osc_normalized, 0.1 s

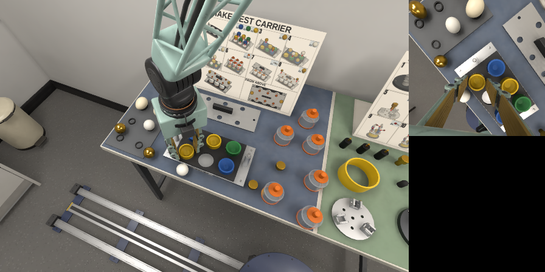R 590 -315 40, 0 0 -100, -70 -71 0, 58. Base. Camera 404 -31 680, 20 -47 -86, -92 -39 0

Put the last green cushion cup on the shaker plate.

[0.000, -0.001, 0.031, 0.000, 0.000, 0.000, 0.34, 0.000, 0.000, 0.000]
